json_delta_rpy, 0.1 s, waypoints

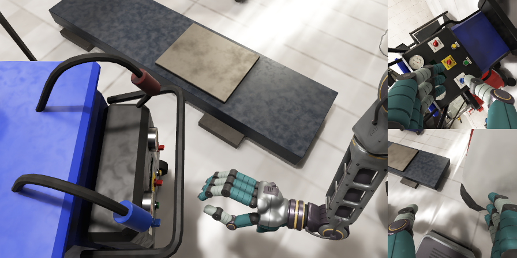R 580 67 777, 53 25 -81, 38 -92 -4, 202, tips 0 -119 232, 37 116 235, 0 116 235, -37 116 235. L 197 711 731, -33 90 -28, -43 -41 -80, 56, tips 0 50 232, 37 -35 235, 0 -35 235, -37 -35 235. Camera 7 652 1598, 37 25 -89, 57 -82 0

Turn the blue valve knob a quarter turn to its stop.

{"right": {"position": {"x": 0.3, "y": -0.1, "z": -0.9}, "rotation": {"roll": 0.1, "pitch": 0.0, "yaw": 0.0}}, "left": {"position": {"x": -55.9, "y": 7.9, "z": -27.2}, "rotation": {"roll": 6.3, "pitch": 9.6, "yaw": 8.3}, "grip": 0.23, "thumb": {"thumb_x": 0.0, "thumb_y": -4.4, "thumb_z": 0.0}, "index": {"index_x": 0.0, "index_y": 2.8, "index_z": 0.0}, "middle": {"middle_x": 0.0, "middle_y": 2.8, "middle_z": 0.0}, "ring": {"ring_x": 0.0, "ring_y": 2.8, "ring_z": 0.0}}}
